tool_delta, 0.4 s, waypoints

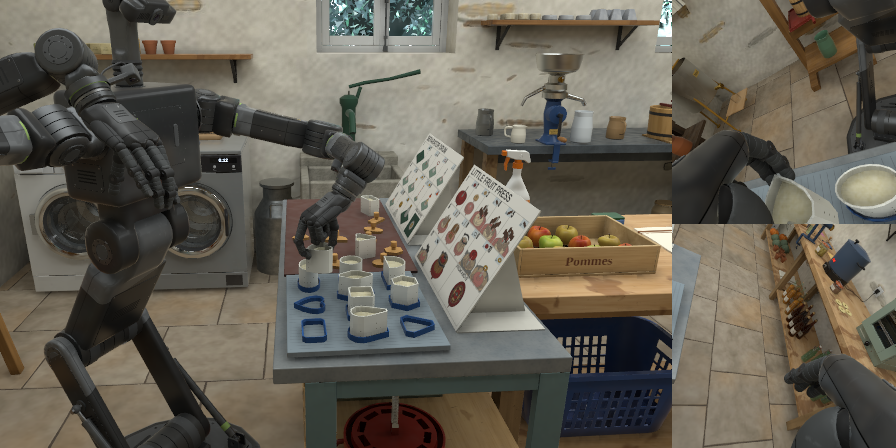R -296 225 824, 0 100 0, 89 0 -45, 96, tips 15 -12 123, 21 106 124, 4 106 125, -13 107 122, -28 104 102. L -40 454 1173, 0 100 1, 91 0 42, 40, tips 14 -19 124, 24 -73 125, 6 -73 125, -10 -43 56, -22 -42 51. Base. Camera 587, 0 32 95, 100 0 0

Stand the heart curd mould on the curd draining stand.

R500500500 L460462537499500536485t501481496i499509498m500509497r500501500l500500500 B500500500
